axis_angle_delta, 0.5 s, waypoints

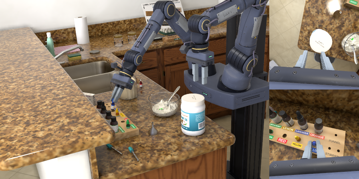R 666 20 83, 60 21 -77, 34 -94 0, 12. L 413 370 238, 0 1 -100, 17 -99 -1, 38. Base. Camera 1148 1483 732, -35 -86 -37, -91 40 -7

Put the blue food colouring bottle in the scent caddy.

right position: -0.2 -0.1 -0.9; rotation: -0.38 0.90 0.19 0.1; gripper: 0.0
left position: 0.0 0.0 0.0
base: 0.0 0.0 0.0
